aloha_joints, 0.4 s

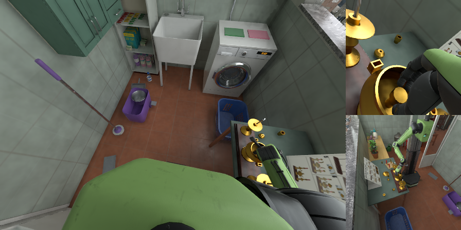R joints -22 43 103 -68 84, 342 -469 175, 3 -3 -100, 46 -89 4, 32, tips 14 24 125, 24 70 125, 6 71 125, -10 40 65. Torso joints 850. Base. Camera 114 11 886, 47 9 -88, 18 -98 0
[-0.386, 0.745, 1.791, -1.186, 1.467, 0.33, 0.014, 0.024, 0.125, 0.024, 0.070, 0.125, 0.006, 0.071, 0.125, -0.010, 0.040, 0.065, 0.850, 0.000, 0.000, 0.000]

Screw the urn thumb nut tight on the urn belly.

[-0.466, 0.803, 1.789, -0.932, 1.107, 0.24, 0.015, 0.029, 0.125, 0.024, 0.065, 0.125, 0.006, 0.066, 0.126, -0.010, 0.040, 0.066, 0.850, 0.000, 0.000, 0.000]
